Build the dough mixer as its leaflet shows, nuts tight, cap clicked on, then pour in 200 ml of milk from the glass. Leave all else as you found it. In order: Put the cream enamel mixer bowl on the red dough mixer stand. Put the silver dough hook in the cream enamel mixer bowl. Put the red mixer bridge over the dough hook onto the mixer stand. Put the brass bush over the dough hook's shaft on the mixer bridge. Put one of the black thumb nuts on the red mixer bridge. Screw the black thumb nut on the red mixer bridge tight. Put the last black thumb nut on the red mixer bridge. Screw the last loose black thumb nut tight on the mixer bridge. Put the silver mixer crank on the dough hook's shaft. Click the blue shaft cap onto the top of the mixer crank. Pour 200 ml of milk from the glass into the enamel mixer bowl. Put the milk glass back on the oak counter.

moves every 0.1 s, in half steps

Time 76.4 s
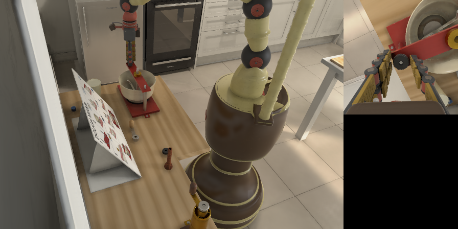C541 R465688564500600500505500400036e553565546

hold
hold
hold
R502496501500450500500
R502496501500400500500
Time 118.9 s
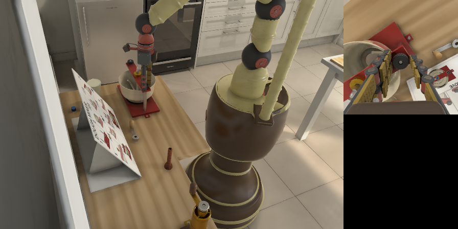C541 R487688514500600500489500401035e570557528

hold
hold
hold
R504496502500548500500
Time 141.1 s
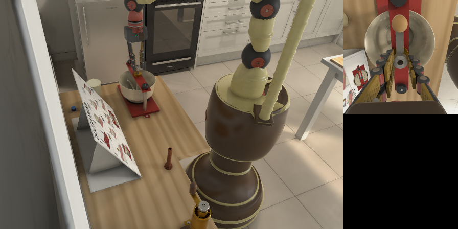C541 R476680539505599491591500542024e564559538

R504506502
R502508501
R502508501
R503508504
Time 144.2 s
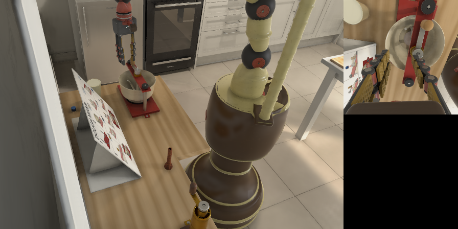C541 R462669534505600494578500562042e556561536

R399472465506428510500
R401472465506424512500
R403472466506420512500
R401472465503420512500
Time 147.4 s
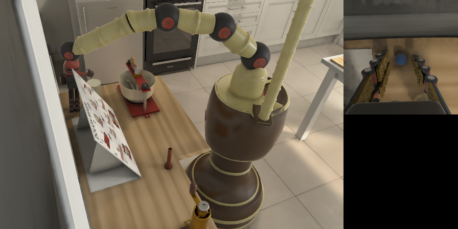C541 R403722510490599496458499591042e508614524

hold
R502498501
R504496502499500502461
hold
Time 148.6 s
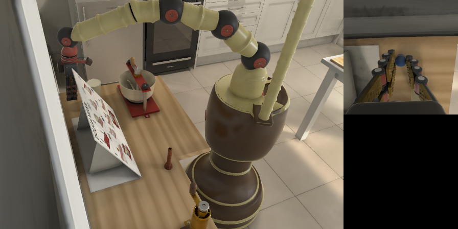C541 R403703510490599496458499591019e511605524

R502380501
R504380502
R503380504
R501380503
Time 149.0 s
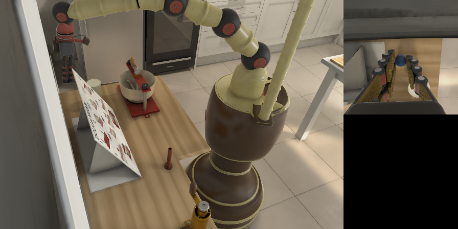C541 R403679510490599496458499591019e515598525

R501386503
R505396503
R513416504
R524438510
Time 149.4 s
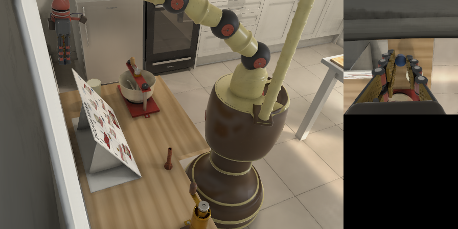C541 R404658511490599496458500591019e516594525

R543468516
R564490524
R585510530
R601518535
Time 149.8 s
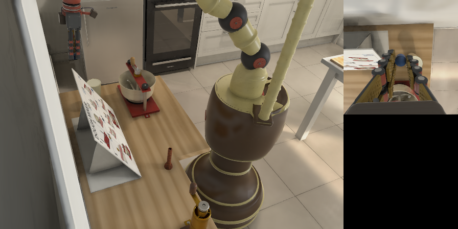C541 R415656515490599496458499591019e528580528

R607524536
R608524539
R608526539
R608526539
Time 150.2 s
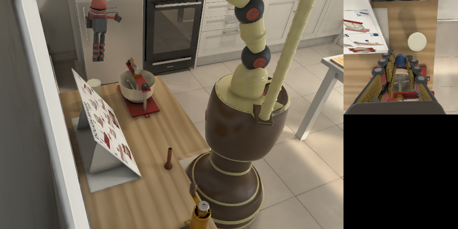C541 R437662523489599496458499591019e547566532

R608526539
R608526539
R606526538
R603524539
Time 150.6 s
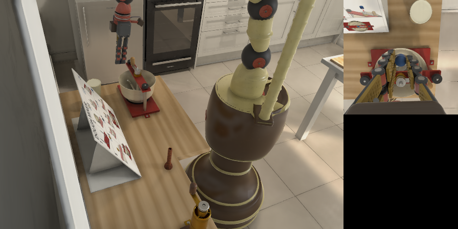C541 R459668532489599496458499591019e563558535

R591522533
R575520528501500498500
R553520519
R532518511
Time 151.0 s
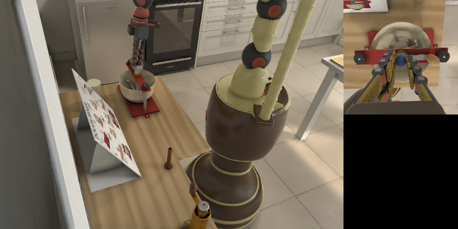C541 R475673538489599496458499591019e574555536

R515510505
hold
hold
hold
R503498504
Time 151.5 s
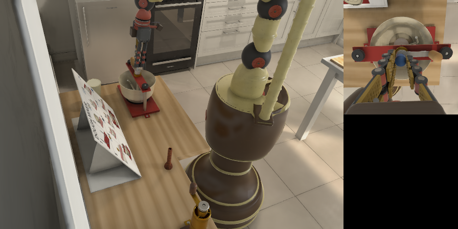C541 R477675538490599496458499591019e575555536

R501502507
R501504507
R502506505
R503508504
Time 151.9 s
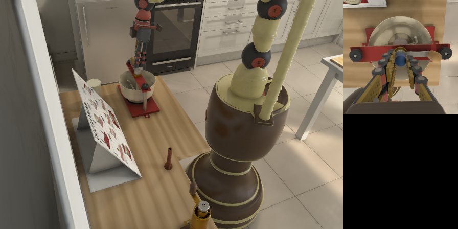C541 R476676539490599496458499591019e574555537

R504508502
R502508501
R502508501
R504508502
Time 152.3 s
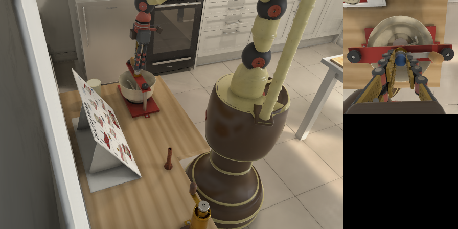C541 R476679539490599496458499591019e573556537

R504508502
R504506502
R504506502
R504508502
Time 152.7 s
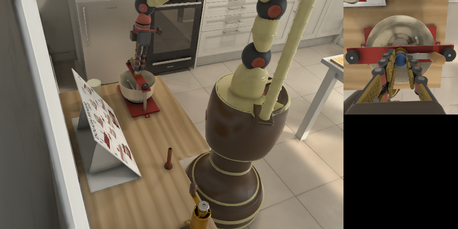C541 R476680539490599496458499591019e572556537

R504512502
R504514502
hold
hold
R501498503500500500500
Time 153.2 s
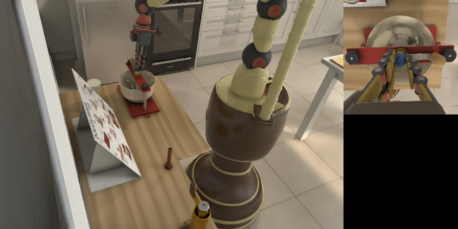C541 R476680539489599496458499591019e572556537

hold
hold
hold
R504496502500500500500
hold
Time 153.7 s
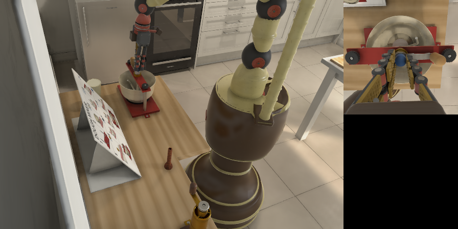C541 R476680539490599496458500591019e572556537

hold
hold
hold
R502496501500500500518
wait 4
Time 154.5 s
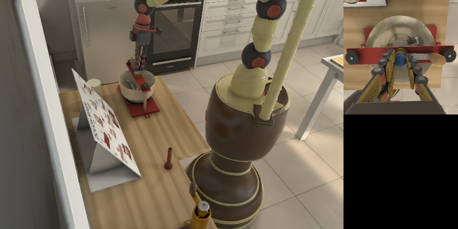C541 R476680539490599496458500591023e572556537

hold
hold
hold
R504490502
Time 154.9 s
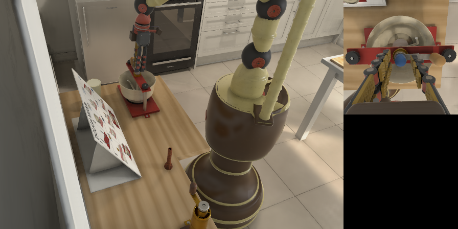C541 R476680539490599496458500591037e572556537

R505478503
R502456505499506497540
R495436506495518493540
R480434510491530487540
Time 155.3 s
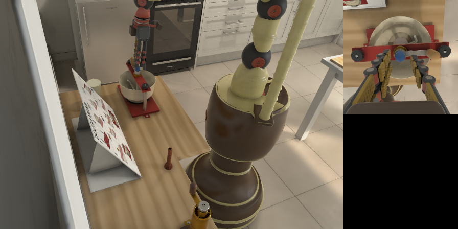C541 R476672539492600495463502593037e574555537

R466450515487540480540
R452478521485550475540
R441504525483560472540
R439522526479566470540
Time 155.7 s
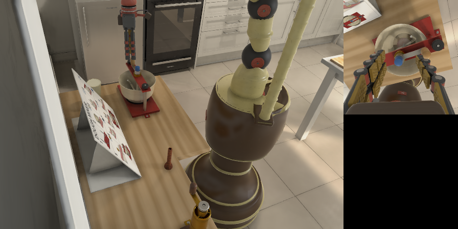C541 R466666543505599486498514599063e559560541

R441530525479570470500
R448532524479570470500
R450532520479570470500
R450532520479570470500
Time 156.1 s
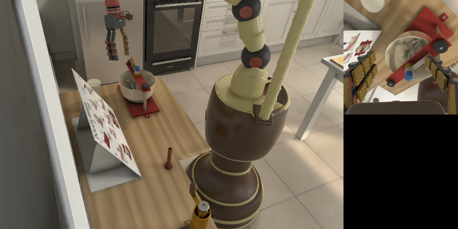C541 R454673547516593466550522584094e540572550

R447532521479568470500
R446532520479568470500
R444532519479570470500
R443536521479570470500
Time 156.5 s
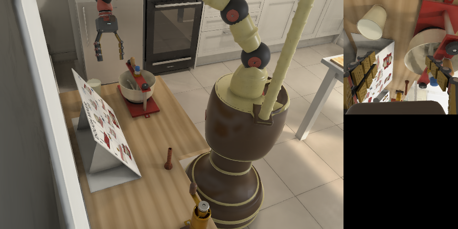C541 R442680551514583446587515546094e527587560

R439538524479570470500
R439542524480566473500
R443546521483558476500
R455544514486544482500
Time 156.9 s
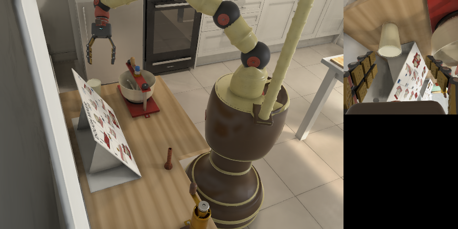C541 R429689555503573432600497501094e520600568

R474538507493526492500
R489524504
R498510499500504500500
hold
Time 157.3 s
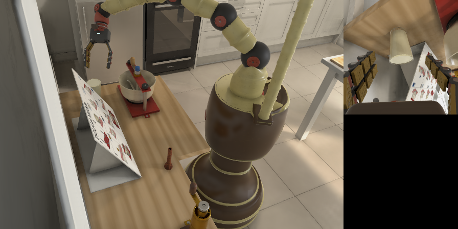C541 R425695556498570429599493490094e518605571

hold
hold
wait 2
R502496496
hold
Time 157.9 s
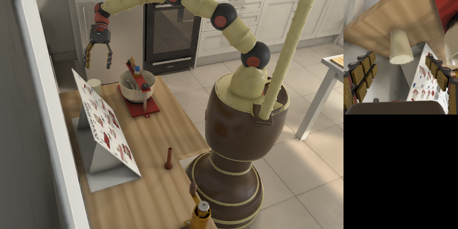C541 R425695556498570429599493489094e517605570

hold
hold
R502508483
R499522466
R497536452
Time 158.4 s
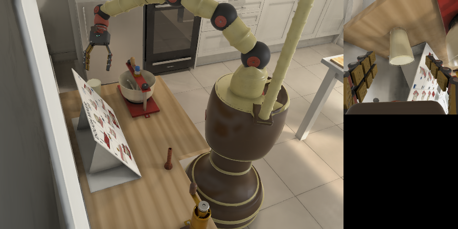C541 R425697553498570429599493490094e517606569

R496542449
R499548446
R501548447
R501544452
